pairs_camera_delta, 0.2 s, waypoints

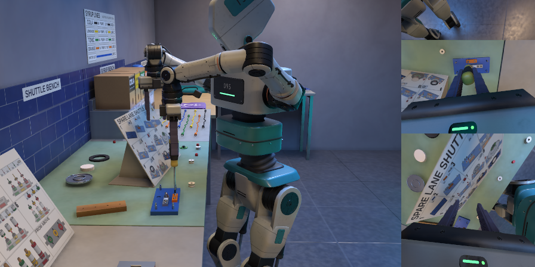R -180 -68 1571, 1 97 24, 96 -7 27, 54. L -91 57 1327, 1 97 24, 11 24 -96, 29. Base. Camera 565, -1 -97 -24

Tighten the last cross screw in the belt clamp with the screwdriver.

R: position x=+0 y=+0 z=+0 | L: position x=+1 y=+3 z=+0 rotation rx=+0.6 ry=+27.6 rz=+7.2 grip=-29 | base forward=+0 left=+0 turn_left=+0.0
